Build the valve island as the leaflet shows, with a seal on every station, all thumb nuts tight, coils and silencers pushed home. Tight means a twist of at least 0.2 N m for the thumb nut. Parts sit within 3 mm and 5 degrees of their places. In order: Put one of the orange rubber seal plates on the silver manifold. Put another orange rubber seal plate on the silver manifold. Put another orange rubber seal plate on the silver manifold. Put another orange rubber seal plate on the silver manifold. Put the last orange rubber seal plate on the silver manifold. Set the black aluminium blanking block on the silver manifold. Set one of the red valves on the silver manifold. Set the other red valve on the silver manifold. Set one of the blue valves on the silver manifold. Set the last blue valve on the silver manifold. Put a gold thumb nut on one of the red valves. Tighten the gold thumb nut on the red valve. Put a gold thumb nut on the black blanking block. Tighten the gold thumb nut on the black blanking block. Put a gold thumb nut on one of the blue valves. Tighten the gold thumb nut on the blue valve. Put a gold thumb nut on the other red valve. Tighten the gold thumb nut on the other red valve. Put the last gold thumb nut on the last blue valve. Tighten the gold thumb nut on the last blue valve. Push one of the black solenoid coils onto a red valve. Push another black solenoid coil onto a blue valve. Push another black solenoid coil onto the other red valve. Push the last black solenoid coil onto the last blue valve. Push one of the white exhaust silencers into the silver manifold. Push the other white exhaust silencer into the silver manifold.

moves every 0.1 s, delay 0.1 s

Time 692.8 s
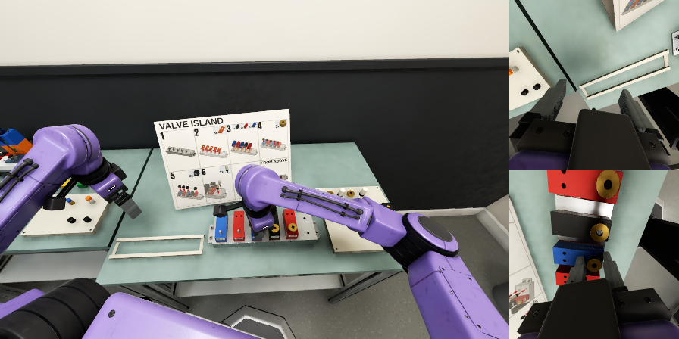C549 R499633311501600499534499406031e577594287 L406616322500600501583501444091e368592254 E514549

hold
R500500500500500500469
hold
hold
hold
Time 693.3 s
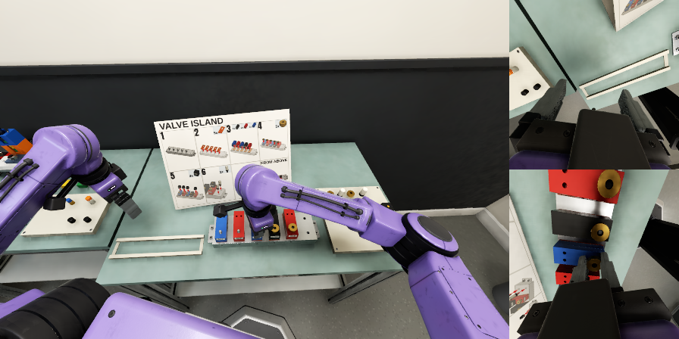C549 R499633311501600499535499406023e577594287 L406616322500600501583501444091e368592254 E514549

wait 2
R500500500500512500500
R500500500500526500500e502493501
R500500500500544500500
R500500500500557500500e504482503
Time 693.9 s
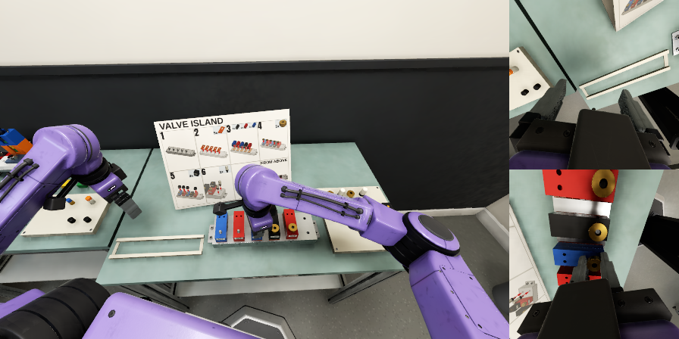C549 R499633310501600499519499402023e577592287 L406616322500600501583501444091e368593254 E514549

R500500500500565500500
R500500500500569500500e504477504
R500500500500570500500
R500499500500571500500e503476503
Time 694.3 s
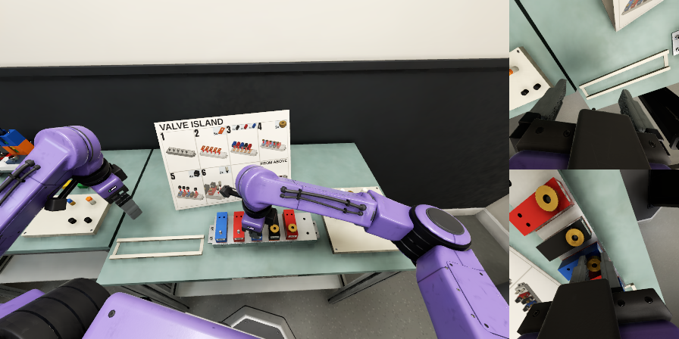C549 R498634310500600499450499413023e579585289 L406617322500600501583501444091e368593254 E514549

R500499500500571500500
R500499500500570500500e501476502
R500499500500570500500
R500499500500570500500e499476502
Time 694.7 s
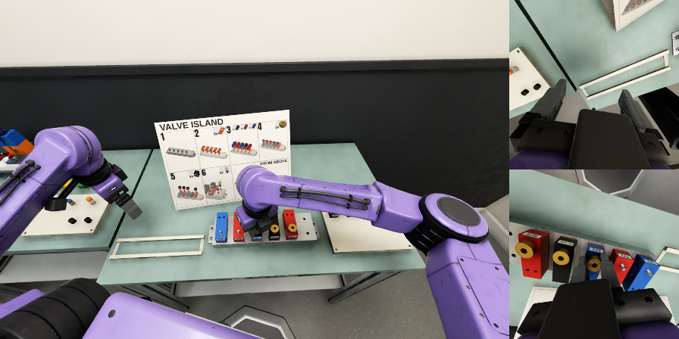C549 R498634310499600499406499465023e579579289 L406617322500600501583501444091e368593254 E514549

R500499500500571500500
R500499500500571500500e497475501
R500499500500570500500
R500499500500570500500e495474499
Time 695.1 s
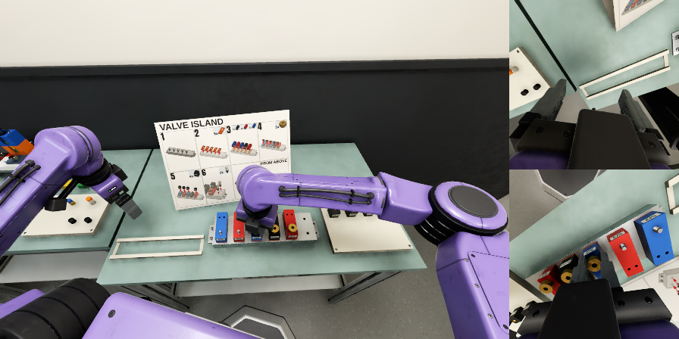C549 R497635310499600500413499550023e579569290 L406617322500600501583501444091e368593254 E514549

R500499500500570500500
R500499500500571500500e494474498
R500499500500571500500
R500499500500571500500e492473497
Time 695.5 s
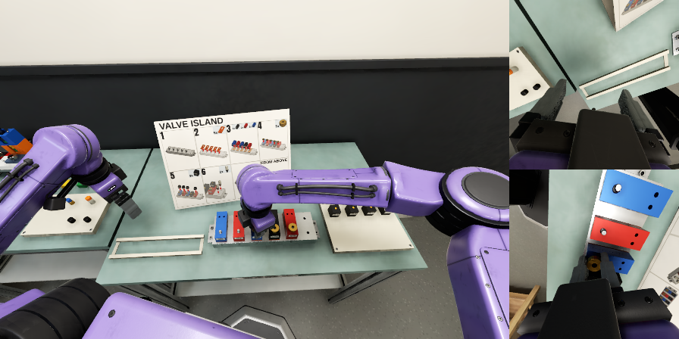C549 R497634311499600501474499597023e577559289 L406616322500600501583501444091e368592254 E514549

R500499500500570500500
R500499500500570500500e490473495
R500499500500570500500
R500499500500571500500e487472493
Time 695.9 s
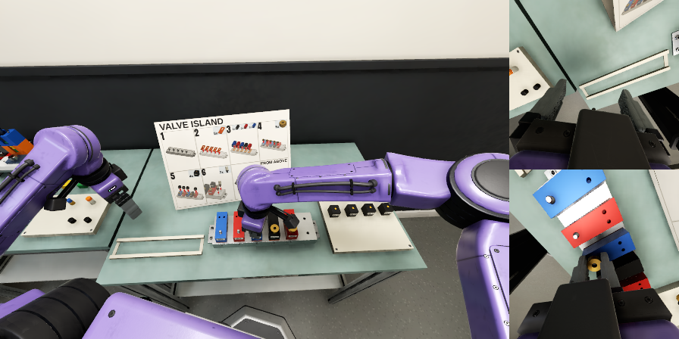C549 R497634312500600501550499587023e573551288 L406617322500600501583501444091e368593254 E514549

R500499500500571500500
R500499500500570500500e484473491
R500499500500566500500
R500499500500560500500e485478492
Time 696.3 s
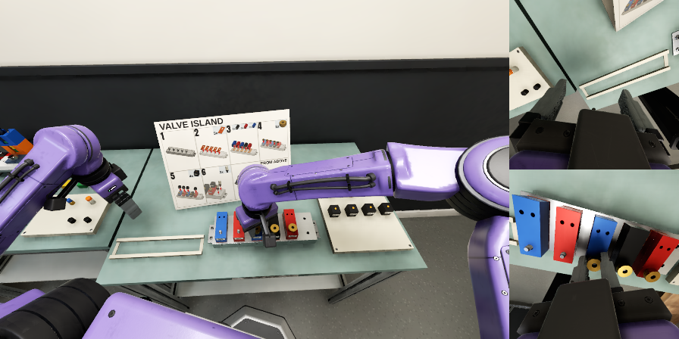C549 R498634312500600501596499526023e568541285 L406616322500600501583501444091e368593254 E514549

R500499500500551500500
R500499500500543500500
R500499500500536500500
R500499500500531500500e490489494
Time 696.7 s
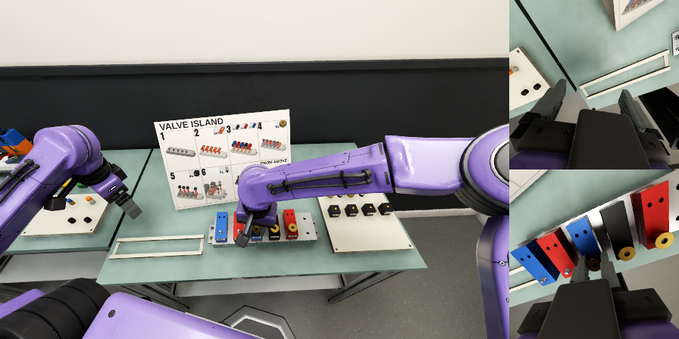C549 R499634312501600501597499475023e565537283 L406616322500600501583501444091e368593254 E514549

R500499500500526500500
R500499500500522500500
R500499500500518500500
R500499500500516500500
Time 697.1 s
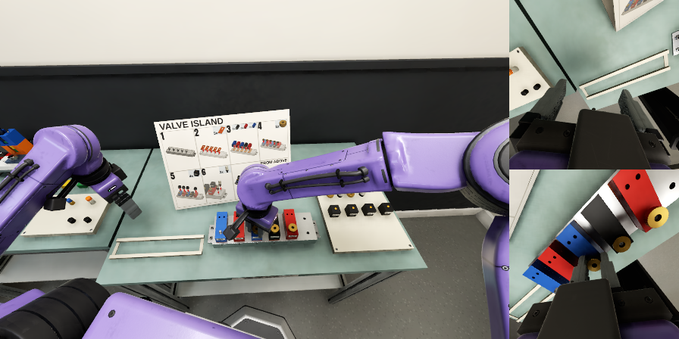C549 R499634311501600500585499447023e562533281 L406616322500600501583501444091e368593254 E514549

R500499500500515500500
R500498500500514500500
R500498500500513500500e497496498
R500499500500512500500
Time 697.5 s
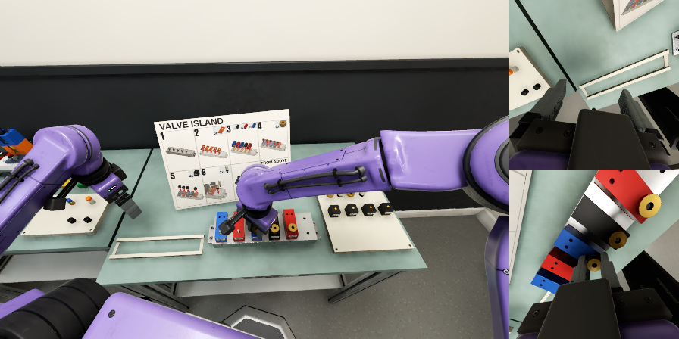C549 R499634311501600500575500433023e560531280 L406616322500600501583501444091e368593254 E514549

hold
hold
hold
hold
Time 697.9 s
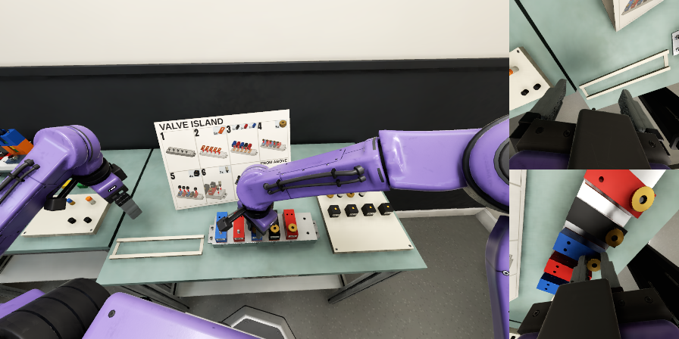C549 R499634311501600500568500426023e559531280 L406617322500600501583501444091e368593254 E514549

hold
hold
R500498500
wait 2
R500498500500505500500
R500498500500508500500
R500498500500512500500
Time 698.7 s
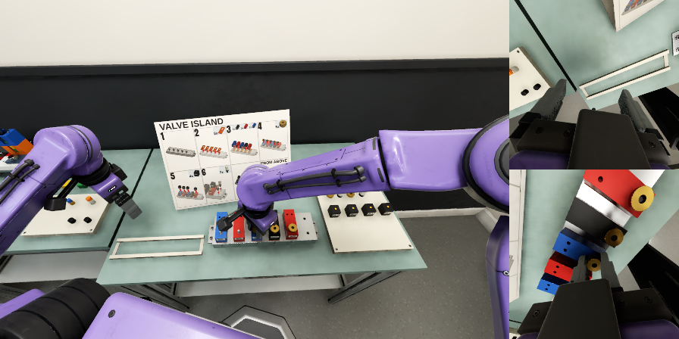C549 R499634311501600500566500425023e559530279 L406617322500600501583501444091e368593254 E514549

R500498500500512500500
R500498500500509500500
hold
hold
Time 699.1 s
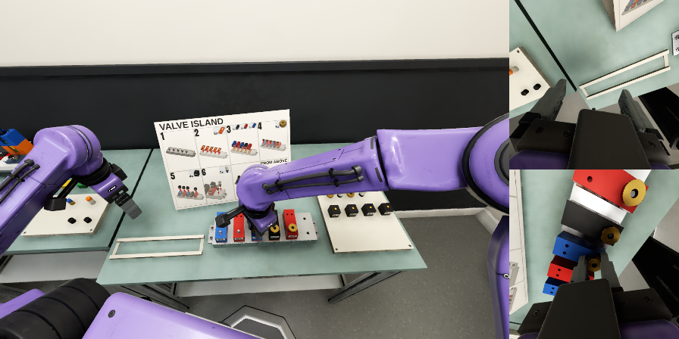C549 R499634311501600500558500418023e557529279 L406617322500600501583501444091e368593254 E514549

hold
R500498500500505500500
R500498500500509500500
R500498500500512500500e497497498
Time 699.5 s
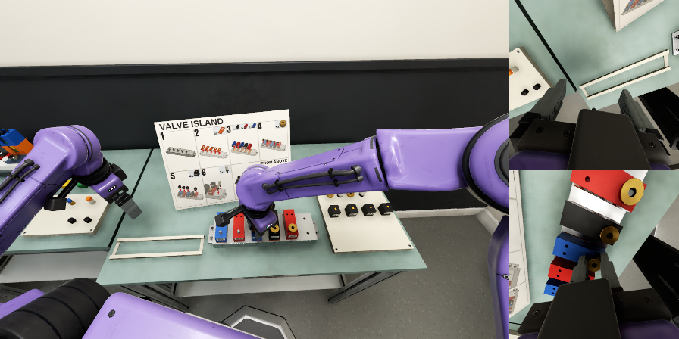C549 R499634311501600500555500417023e557529278 L406617322500600501583501444091e368593254 E514549

R500498500500513500500
hold
hold
hold
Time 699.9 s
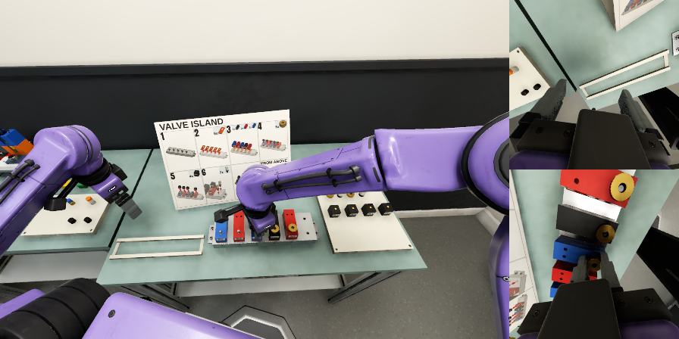C549 R499634311501600500546500411023e556528278 L406617322500600501583501444091e368593254 E514549

hold
R500498500500505500500
R500498500500509500500
R500498500500512500500
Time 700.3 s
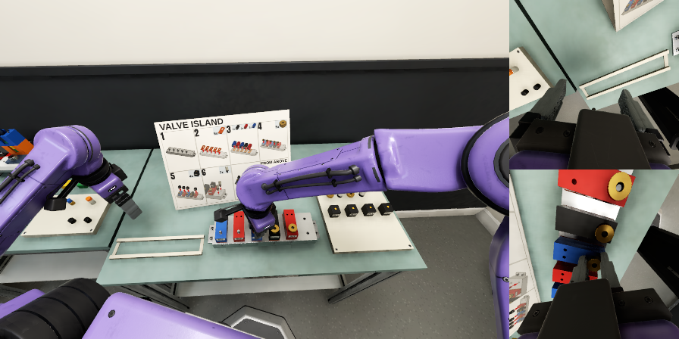C549 R499634311501600500543500410023e556528278 L406617322500600501583501444091e368593254 E514549

R500498500500513500500
hold
R500498500500506500500
hold
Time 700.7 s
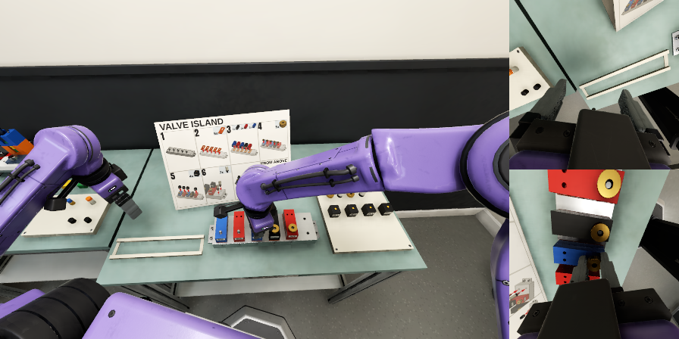C549 R499634310501600500533500405023e554527277 L406617322500600501583501444091e368593254 E514549

hold
hold
R500498500500505500500
R500498500500509500500
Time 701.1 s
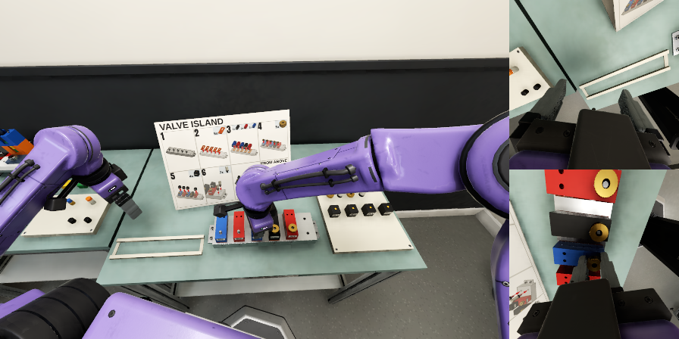C549 R499634310501600500531500405023e554527277 L406617322500600501583501444091e368593254 E514549

R500498500500512500500e497498497
R500498500500512500500
R500498500500509500500
hold
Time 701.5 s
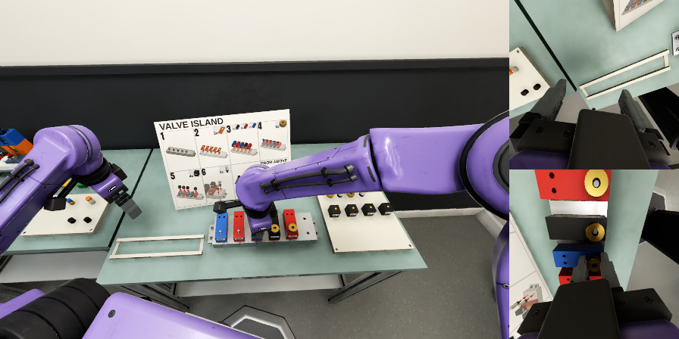C549 R499634310501600500520500402023e553526276 L406616322500600501583501444091e368593254 E514549

R500498500500503500500
hold
hold
hold
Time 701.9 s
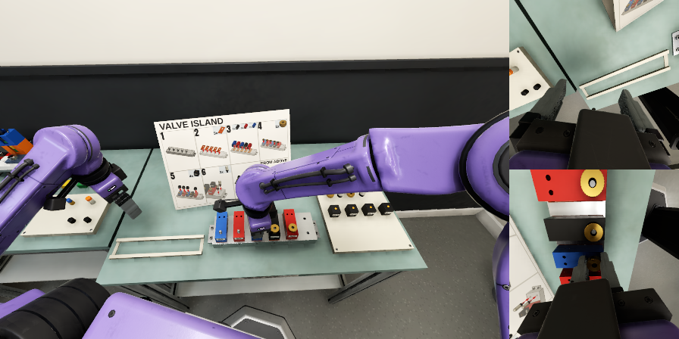C549 R499634310501600500518500402023e553526276 L406616322500600501583501444091e368593254 E514549

hold
R500497500
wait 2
R500497500500504500500
R500497500500508500500
R500497500500512500500
R501497500500513500500
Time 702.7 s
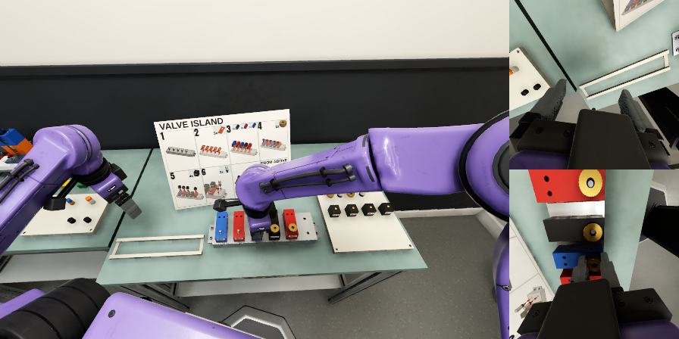C549 R499634310501600499514499401023e552525275 L406616322500600501583501444091e368593254 E514549

R501497500500510500500
hold
hold
hold
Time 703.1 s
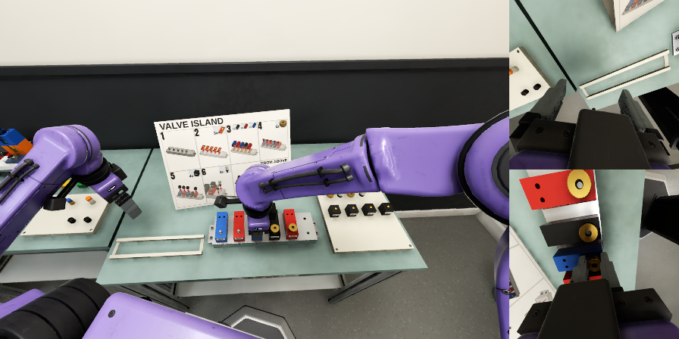C549 R499634310500600499505499400023e551524274 L406616322500600501583501444091e368593254 E514549

R501497500500501500514
R501497500500501500511
hold
R500500499
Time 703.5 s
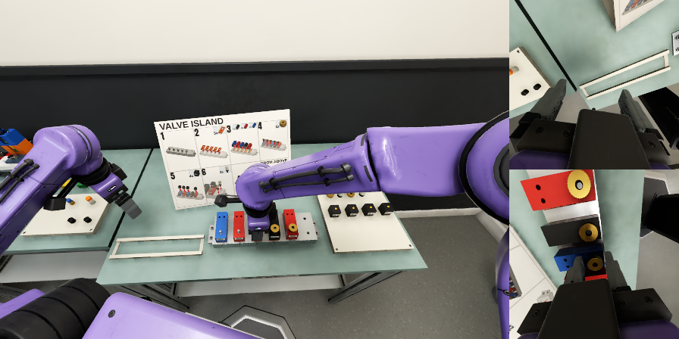C549 R499633310500600500504500400034e551524274 L406616322500600501583501444091e368593254 E514549

hold
hold
hold
hold
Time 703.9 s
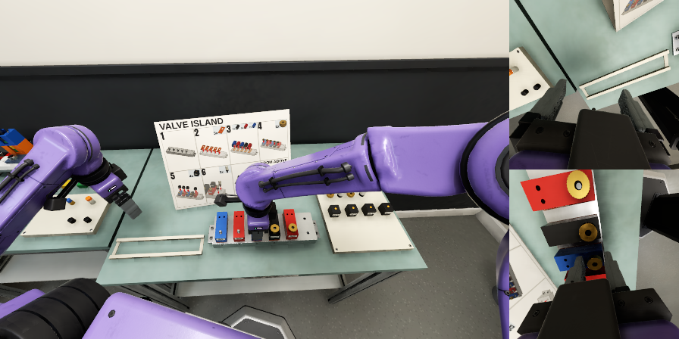C549 R499633310500600499503499400034e551524274 L406616322500600501583501444091e368593254 E514549

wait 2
R501501500
R501502500
hold
R500501499
hold
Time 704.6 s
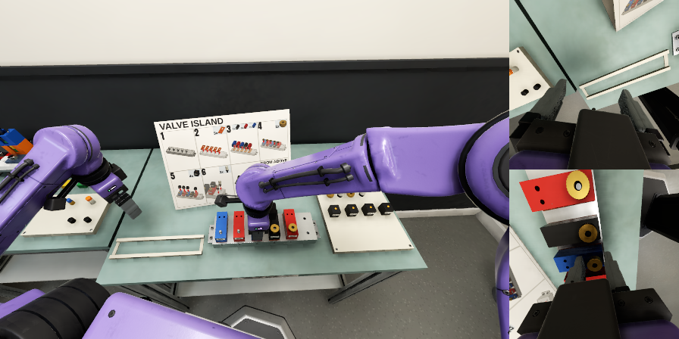C549 R499634310500600499503499400034e551524274 L406616322500600501583501444091e368593254 E514549

hold
hold
R500493500500497500500
R501486501500493500500e509497499
R501481501500487500500
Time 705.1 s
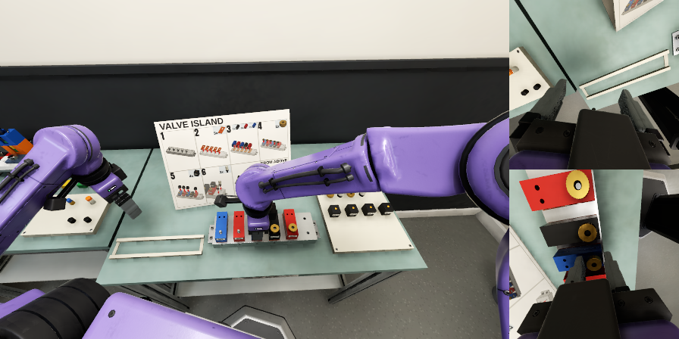C549 R499633310500600499505499400034e551524274 L406616322500600501583501444091e368593254 E514549

R502481501500481500500
R506486502500475500500e520503503
R512492504500469500500
R521496507500463500500
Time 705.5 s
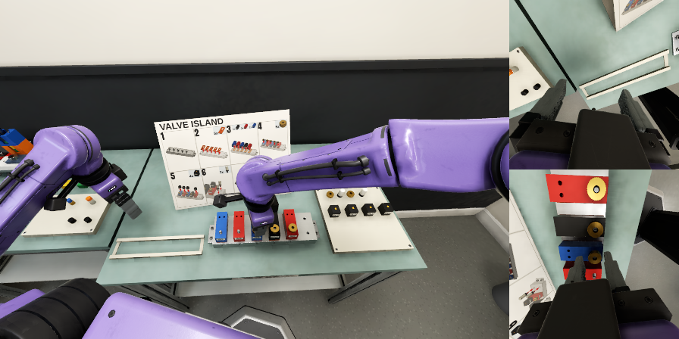C549 R501627311501600500531500405034e558524275 L406616322500600501583501444091e368593254 E514549

R531497511500457500500e541515508
R541498514500452500500
R548498517500449500504e556523505
R554500519500446499500
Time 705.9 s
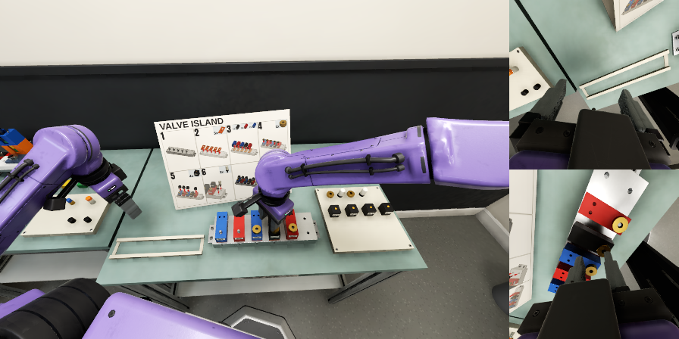C549 R510626315500600500568500427035e568527276 L406616322500600501583501444091e368593254 E514549

R557501521500445499497e557529498
R556502522500444499500
R554502522500445499500e548532493
R551502522500446499500
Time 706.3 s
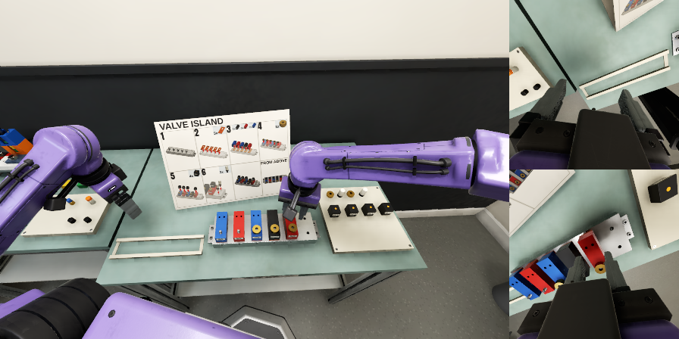C549 R527626322500600500598500480036e586536276 L406616322500600501583501444091e368593254 E514549

R547501523500447500500
R544501526500447500500e529529495
R543502530500446500500
R542504532501446499500
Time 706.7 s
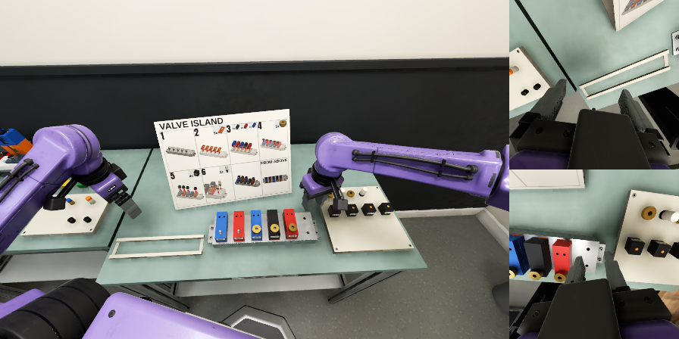C549 R542627330500600501592500538036e598546274 L406616322500600501583501444091e368593254 E514549

R541505533501446499500e513530500
R538507533501447500500
R535508532500449500500
R531510528500453500500
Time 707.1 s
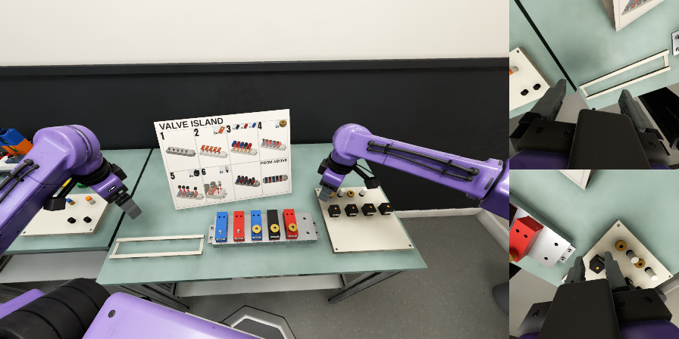C549 R555628342499600501549500587036e604557274 L406616322500600501583501444091e368592254 E514549

R526512523501458500500e501523505
R520518518501464500500
R516524514501470500500
R510526509501480499500
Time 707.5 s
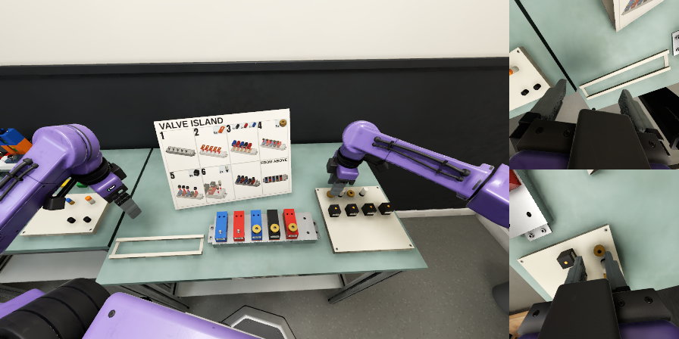C549 R562632348499600500512500599036e604562275 L406616322500600501583501444091e368592254 E514549

R504525505
R501522501
R500520500
R500516500e500511501
